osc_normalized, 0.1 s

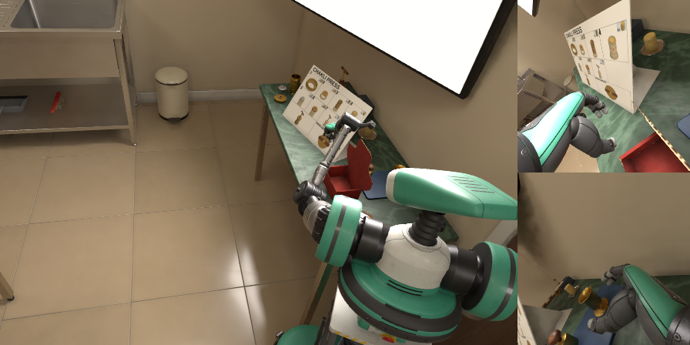R 633 -64 867, 67 72 -19, 73 -68 0, 76, tips 15 1 124, 23 92 126, 6 92 125, -10 40 66, -22 39 60. L 682 298 913, -1 0 -100, -89 -45 0, 48, tips 15 -16 124, 24 -78 126, 6 -78 125, -10 -40 66, -22 -39 60. Base. Camera -661 261 1920, 70 19 -68, 34 -94 10

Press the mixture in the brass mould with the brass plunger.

[0.014, 0.000, -0.013, 0.000, 0.000, 0.000, -0.59, 0.000, 0.000, 0.000, 0.000, 0.000, 0.000, 0.000, 0.000, 0.000, 0.000, 0.000, 0.000, 0.000, 0.000, 0.000, 0.102, -0.068, 0.089, 0.006, 0.024, 0.042, 0.01, 0.000, 0.000, 0.000, 0.000, 0.000, 0.000, 0.000, 0.000, 0.000, 0.000, 0.000, 0.000, 0.000, 0.000, 0.000, 0.000, 0.000, 0.000]
